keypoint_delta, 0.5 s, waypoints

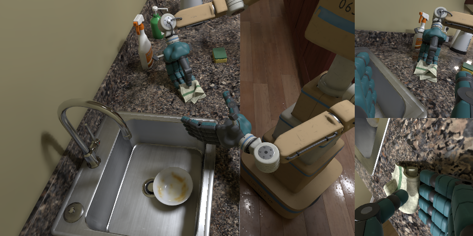R -17 732 833, 27 81 -53, -36 59 72, 20, tips 0 -25 180, 43 21 183, 14 21 183, -14 21 183, -43 21 183. L 65 659 568, -57 11 81, 78 -23 58, 156, tips 0 97 180, 43 -93 183, 14 -93 183, -14 -93 183, -43 -93 183. Camera 1650, -6 77 64, 100 8 0

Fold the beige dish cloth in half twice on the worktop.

R510470483488527521469526557t500489500i500510500m500510500r500510500l500510500 L500500500
